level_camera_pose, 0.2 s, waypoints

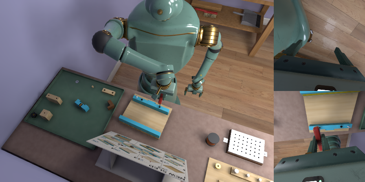R 98 892 519, 0 100 0, -96 0 28, 15. L 422 1455 866, 0 100 0, 99 0 -17, 110. Base. Camera 1871, -3 85 53, 100 3 0
R525723380500600500404500528015 L606864467500600500599500483110 B500500500

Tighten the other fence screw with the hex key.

R524723380500600501402500478000
